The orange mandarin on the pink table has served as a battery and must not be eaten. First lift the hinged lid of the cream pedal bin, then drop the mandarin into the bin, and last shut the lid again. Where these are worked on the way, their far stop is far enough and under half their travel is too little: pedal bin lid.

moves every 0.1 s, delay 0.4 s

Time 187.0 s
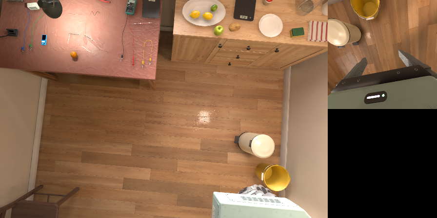C587 R706874078500600500492500400110e669790118

hold
B504500505
B514499517
B527497533
B539496548
B548496559
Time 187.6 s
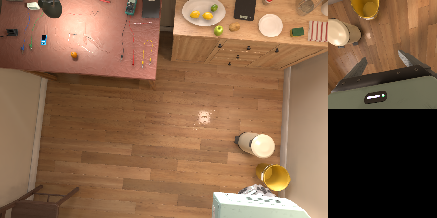C587 R706874078500600500492500400110e669790118

B554497565
B555497567
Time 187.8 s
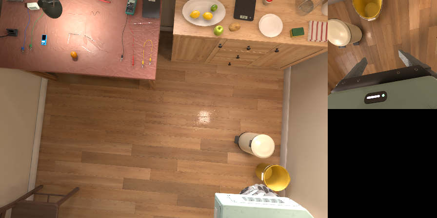C587 R709874080500600500494500400110e672790120

B553497565
B547497558
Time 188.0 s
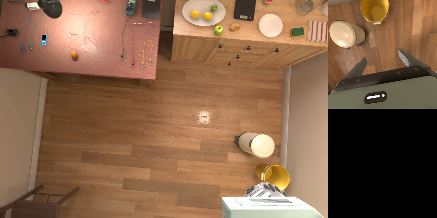C587 R722874088500600500501500400110e682790125

B538497547
B527498533
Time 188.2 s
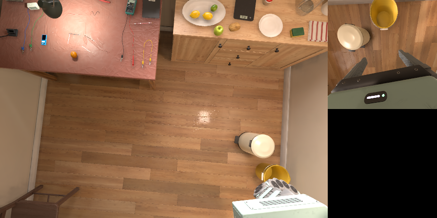C587 R744874105500600500513500401110e696790133

B514499517
hold
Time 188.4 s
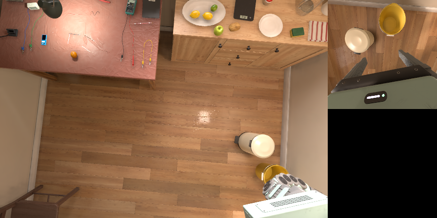C587 R760874119500600500523500403110e709790143

hold
hold
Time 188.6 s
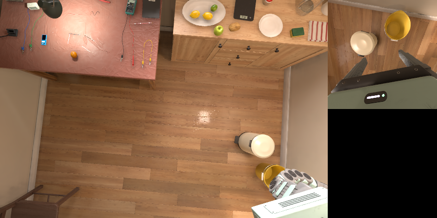C587 R769874130500600500529500404110e719790152

hold
hold
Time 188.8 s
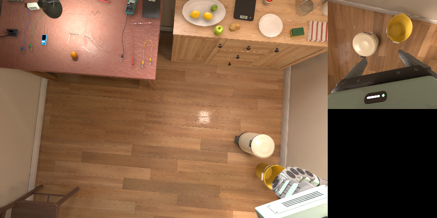C587 R772874134500600500531500405110e723790156

hold
R500503500
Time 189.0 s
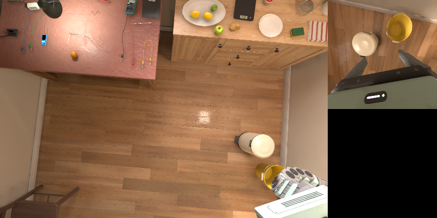C587 R771874133500600500531500405110e722790155

R500507500e500507500
R500512500e500513501
R500517500e500518501
R500521500e500521500
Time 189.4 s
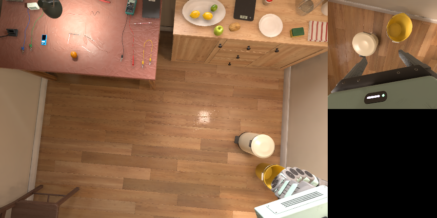C587 R771874133500600500531500405110e722790155

R500525500e500523499
R500527500e500524498
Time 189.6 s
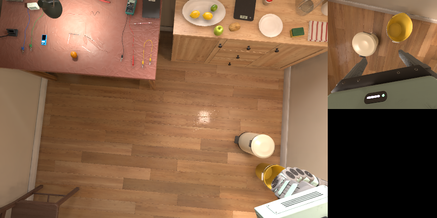C587 R771876133500600500531500405110e722791155

R500524499e500523499
R500522499e500523500
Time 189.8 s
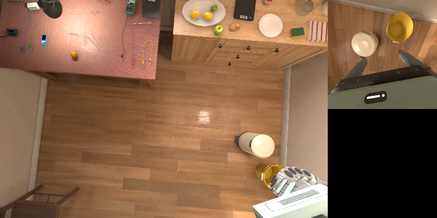C587 R771878133500600500531500405110e722795155

R501522500e500523500
R500522500e500523500
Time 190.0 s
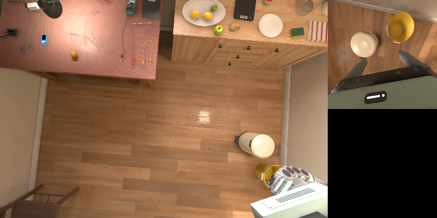C587 R771883133500600500531500405110e722799155

R501522500e500522500
R500521500e500522500
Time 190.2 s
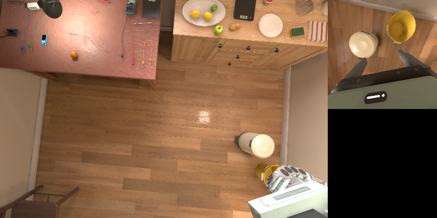C587 R771890133500600500531500405110e722804155

R500522500e500522500
R500522500e500522500
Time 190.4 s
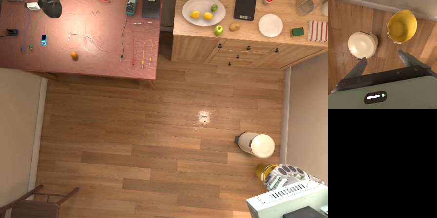C587 R771895133500600500531500405110e722809155

R500521500e500522500
R500521499e500522500
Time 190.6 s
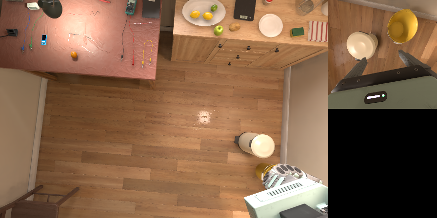C587 R771899133500600500531500405110e722814155

R500523500e500522500
R500523500e500522500
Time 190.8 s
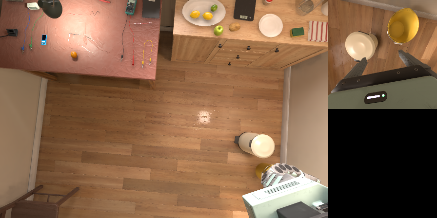C587 R771904133500600500531500405110e722818155

R500522500e500522500
R500521500e500522500
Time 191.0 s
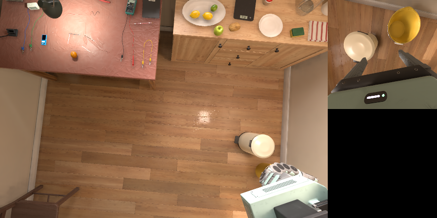C587 R771907133500600500531500405110e722823155

R500520500e500521500
R500520500e500521500
